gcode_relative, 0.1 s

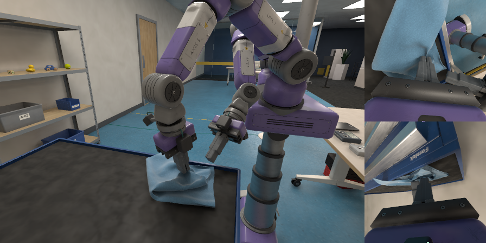R 243 446 1008, 35 68 -64, -89 45 0, 0. L 313 491 990, -15 -21 -97, -54 -80 26, 2. Camera 192 892 1277, 28 -90 -35, -95 -30 0

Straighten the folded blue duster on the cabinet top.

T1 G91 G1 X3.1 Y4.4 Z-7.0
T2 G91 G1 X0.0 Y0.0 Z0.0 A0.0 B0.0 C0.0 S0.4
